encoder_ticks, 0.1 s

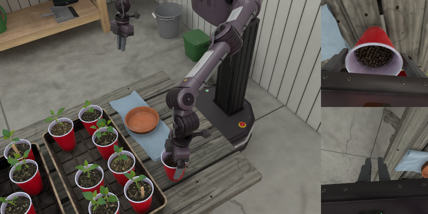R joints 99 39 -99 104 -73 -4 135, 523 -117 153, 23 11 -97, -34 94 3, 13. L joints 90 36 -129 20 -61 41 67, 633 535 89, 19 -7 -98, 34 94 0, 110. Torso joints 665. Camera 958 1092 1039, -32 -62 -72, -86 50 -5
3176,2495,922,3230,1215,2007,3582,13,3075,2462,586,2277,1350,2519,2810,110,665

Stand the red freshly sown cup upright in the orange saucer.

3176,2494,922,3230,1215,2007,3582,13,3076,2463,586,2277,1350,2519,2810,87,665
